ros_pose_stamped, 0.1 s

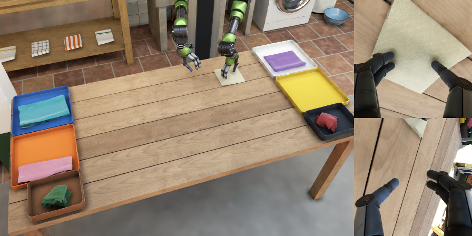R 398 -241 110, 60 37 -71, 60 37 71, 52, tips 0 -35 145, 12 34 147, -12 34 147. L 418 -6 22, 1 -2 -100, -43 90 -2, 72, tips 0 45 145, 12 -44 147, -12 -44 147. Base. Camera 1864 -806 1393, -64 20 -74, 30 95 0
right_pose: {position: {x: 0.3982, y: -0.2413, z: 0.1103}, orientation: {x: 0.451, y: 0.807, z: 0.333, w: 0.186}}
right_gripper: {position: 0.0524}
right_thumb: {thumb_x: 0.0000, thumb_y: -0.0354, thumb_z: 0.1452}
right_index: {index_x: 0.0115, index_y: 0.0342, index_z: 0.1465}
right_middle: {middle_x: -0.0115, middle_y: 0.0340, middle_z: 0.1466}
left_pose: {position: {x: 0.4177, y: -0.0062, z: 0.0219}, orientation: {x: -0.219, y: 0.976, z: -0.010, w: 0.002}}
left_gripper: {position: 0.0715}
left_thumb: {thumb_x: 0.0000, thumb_y: 0.0450, thumb_z: 0.1455}
left_index: {index_x: 0.0115, index_y: -0.0436, index_z: 0.1469}
left_middle: {middle_x: -0.0115, middle_y: -0.0436, middle_z: 0.1469}
base: {forward: 0.0000, left: 0.0000, turn_left: 0.000}

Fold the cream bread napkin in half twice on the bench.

right_pose: {position: {x: 0.3981, y: -0.2412, z: 0.1101}, orientation: {x: 0.451, y: 0.807, z: 0.333, w: 0.186}}
right_gripper: {position: 0.0521}
right_thumb: {thumb_x: 0.0000, thumb_y: -0.0355, thumb_z: 0.1452}
right_index: {index_x: 0.0115, index_y: 0.0340, index_z: 0.1470}
right_middle: {middle_x: -0.0115, middle_y: 0.0340, middle_z: 0.1465}
left_pose: {position: {x: 0.4177, y: -0.0067, z: 0.0169}, orientation: {x: -0.220, y: 0.976, z: -0.011, w: 0.002}}
left_gripper: {position: 0.0717}
left_thumb: {thumb_x: 0.0000, thumb_y: 0.0453, thumb_z: 0.1455}
left_index: {index_x: 0.0115, index_y: -0.0439, index_z: 0.1469}
left_middle: {middle_x: -0.0115, middle_y: -0.0439, middle_z: 0.1469}
base: {forward: -0.0001, left: 0.0001, turn_left: 0.000}
